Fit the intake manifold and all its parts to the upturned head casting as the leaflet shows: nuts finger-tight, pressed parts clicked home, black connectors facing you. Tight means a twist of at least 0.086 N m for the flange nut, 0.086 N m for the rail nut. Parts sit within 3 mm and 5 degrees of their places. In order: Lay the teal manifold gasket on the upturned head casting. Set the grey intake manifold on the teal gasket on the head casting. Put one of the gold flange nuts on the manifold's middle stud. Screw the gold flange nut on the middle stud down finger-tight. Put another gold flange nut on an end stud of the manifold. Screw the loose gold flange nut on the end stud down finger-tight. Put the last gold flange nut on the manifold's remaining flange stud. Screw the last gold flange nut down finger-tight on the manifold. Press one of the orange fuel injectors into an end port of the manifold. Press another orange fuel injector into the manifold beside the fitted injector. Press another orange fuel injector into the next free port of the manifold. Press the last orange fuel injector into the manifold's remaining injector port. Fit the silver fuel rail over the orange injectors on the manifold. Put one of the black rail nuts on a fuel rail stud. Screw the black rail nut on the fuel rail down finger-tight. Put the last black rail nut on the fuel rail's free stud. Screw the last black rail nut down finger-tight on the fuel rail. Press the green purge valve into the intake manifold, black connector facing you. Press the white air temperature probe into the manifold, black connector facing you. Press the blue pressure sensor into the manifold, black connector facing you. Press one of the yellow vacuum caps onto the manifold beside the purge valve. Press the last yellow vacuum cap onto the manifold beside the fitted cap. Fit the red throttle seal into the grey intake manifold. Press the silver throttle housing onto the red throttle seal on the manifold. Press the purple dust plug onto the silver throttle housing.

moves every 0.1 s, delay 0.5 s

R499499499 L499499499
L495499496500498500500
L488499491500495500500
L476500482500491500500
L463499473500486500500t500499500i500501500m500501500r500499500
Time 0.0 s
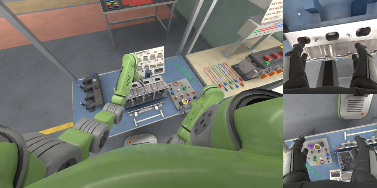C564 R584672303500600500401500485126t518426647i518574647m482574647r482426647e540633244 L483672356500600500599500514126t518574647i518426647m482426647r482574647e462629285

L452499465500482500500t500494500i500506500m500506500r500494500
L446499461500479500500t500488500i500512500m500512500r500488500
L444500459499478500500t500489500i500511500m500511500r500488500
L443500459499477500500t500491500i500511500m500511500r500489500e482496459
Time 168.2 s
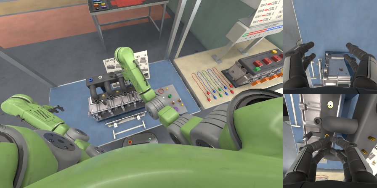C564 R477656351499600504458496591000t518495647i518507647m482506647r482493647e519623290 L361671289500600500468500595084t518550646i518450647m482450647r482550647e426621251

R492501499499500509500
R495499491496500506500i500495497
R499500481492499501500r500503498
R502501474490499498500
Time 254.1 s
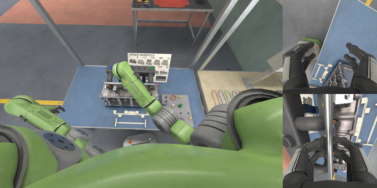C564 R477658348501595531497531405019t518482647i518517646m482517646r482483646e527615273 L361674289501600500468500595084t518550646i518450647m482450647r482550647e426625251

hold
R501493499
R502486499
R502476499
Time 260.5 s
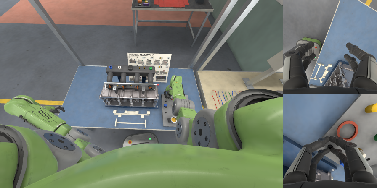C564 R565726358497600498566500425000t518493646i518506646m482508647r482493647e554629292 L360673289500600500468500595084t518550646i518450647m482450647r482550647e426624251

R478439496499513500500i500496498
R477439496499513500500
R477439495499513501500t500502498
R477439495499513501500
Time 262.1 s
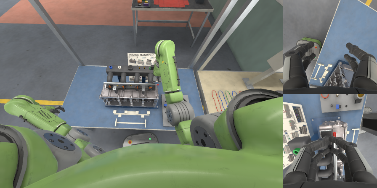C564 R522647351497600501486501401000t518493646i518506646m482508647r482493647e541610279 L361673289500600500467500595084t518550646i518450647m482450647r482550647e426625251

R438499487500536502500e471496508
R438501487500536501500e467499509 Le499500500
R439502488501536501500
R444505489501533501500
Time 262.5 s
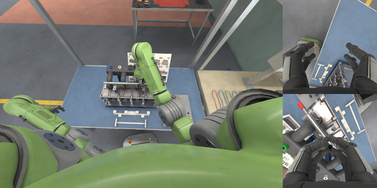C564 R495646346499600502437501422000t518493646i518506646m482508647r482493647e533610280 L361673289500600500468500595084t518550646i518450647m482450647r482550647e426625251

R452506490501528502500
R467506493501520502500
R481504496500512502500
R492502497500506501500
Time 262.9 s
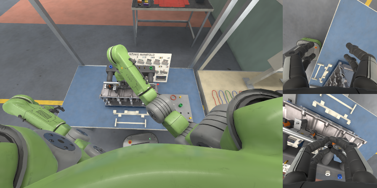C564 R469646340500600503406501465000t518493646i518506646m482508647r482493647e520607283 L361672289500600500468500595084t518550646i518450647m482450647r482550647e426624251

R498501499
hold
hold
R501499499
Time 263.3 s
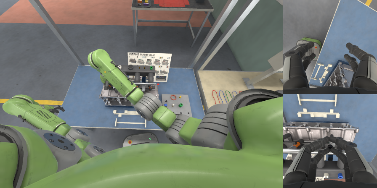C564 R451649337501600503400501500000t518493646i518506646m482508647r482493647e508608286 L361672289500600500468500595084t518550646i518450647m482450647r482550647e427624251

hold
hold
hold
hold
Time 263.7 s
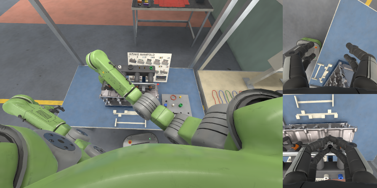C564 R449649337501600503400500503000t518493646i518506646m482508647r482493647e506609287 L361672289500600500468500595084t518550646i518450647m482450647r482550647e426624251

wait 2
R502500499
R502501499
R502504500500500501500
R502506500
R502508499
R502509499
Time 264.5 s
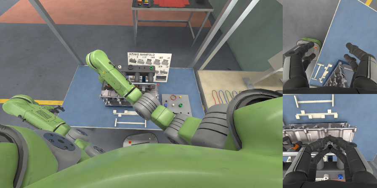C564 R449649337500600503400500503000t518493646i518506646m482508647r482493647e506609287 L361672289500600500468500595084t518550646i518450647m482450647r482550647e426624251

R501508499
R501505499
hold
hold
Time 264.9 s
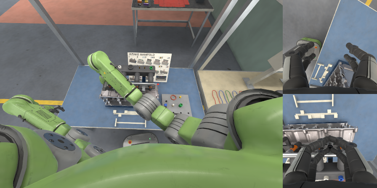C564 R450651337500600503400500503000t518493646i518506646m482508647r482493647e506610287 L361672289500600500468500595084t518550646i518450647m482450647r482550647e426624251

hold
hold
Rt500500499i500500499m500497498r500503498
Rt500495500i500506500m500502499r500498499
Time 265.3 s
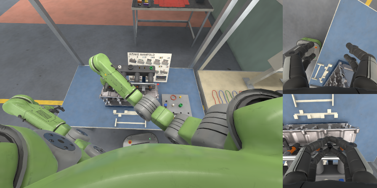C564 R450655337500600503400500503000t518493646i518506646m482508647r482493647e507612286 L361672289501600500468500595084t518550646i518450647m482450647r482550647e426624251

Rt500493501i500509501m500505500r500494500
Rt500494501i500508501m500506500r500493500
Rr500495500
Rm500502500
hold
Rt500501500i500499500
Ri500499500
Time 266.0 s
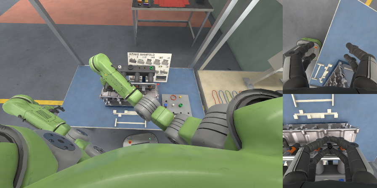C564 R450655337500600503400500503006t518488646i518510646m482510646r482491646e507612286 L361672289500600500468500595084t518550646i518450647m482450647r482550647e426624251

hold
R501500499501500500500
R501503496507500500500
R501507493513501499500
R501509491516501499500
R501508490515500499500
R504505490509500500500
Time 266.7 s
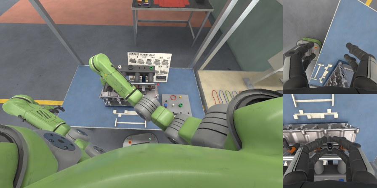C564 R450655337500600503400500503012t518486646i518514647m482514646r482486646e507612286 L361672289501600500468500595084t518550646i518450647m482450647r482550647e426624251

R508502494
R511500511
R509500525
R497500524
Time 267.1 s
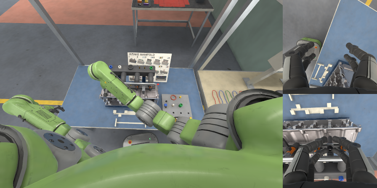C564 R450658335501598521400500504012t518486646i518514647m482514646r482486646e510620278 L361672289501600500468500595084t518550646i518450647m482450647r482550647e426624251

R485500510m500491498
R483499488501500500500e489494497
R490499472m500499500e498500487
R506499474e509504486 Le499500500
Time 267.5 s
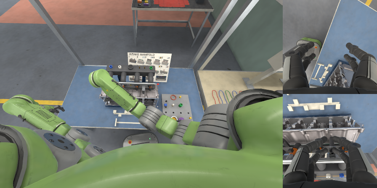C564 R452658335500597526400499504012t518486646i518514647m482518647r482486646e512621277 L361672289501600500468500595084t518550646i518450647m482450647r482550647e426624251

R517499486r500509498
R519499510r500506499
R513500526r500502500
R498501526
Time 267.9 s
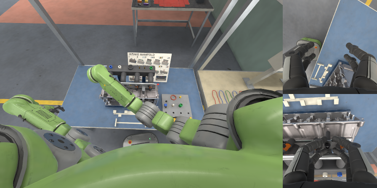C564 R447659338502596527400500504012t518486646i518514647m482513647r482481648e508620277 L361673289500600500468500595084t518550646i518450647m482450647r482550647e427624250

R486501513m500491498
R483500489
R490499471m500499499
R505498473
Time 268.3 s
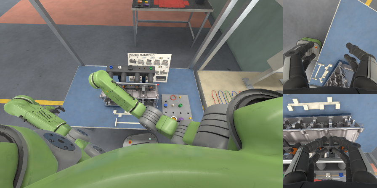C564 R451660335500596527400499504012t518486646i518514647m482515647r482486647e512622277 L361673289501600500467500595084t518550646i518450647m482450647r482550647e426625252

R517499485m500501500r500509497
R519499510
R513500527r500501499
R498500526m500499500
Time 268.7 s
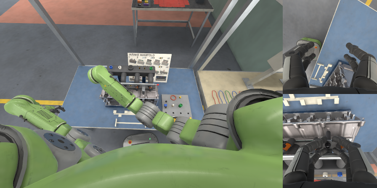C564 R448660339501597526400500504012t518486646i518514647m482514647r482485647e508619279 L361674289500600500468500595084t518550646i518450647m482450647r482550647e427625250

R486501513m500491498
R483500489
R490499472m500499500
R505498473r500501500
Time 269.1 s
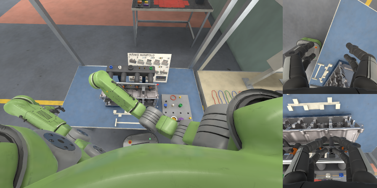C564 R451660335500596527400499504012t518486646i518514647m482515647r482486646e512622277 L361673289501600500467500595084t518550646i518450647m482450647r482550647e426625252

R517498485r500509498
R520499510
R513501527r500502500
R497500526
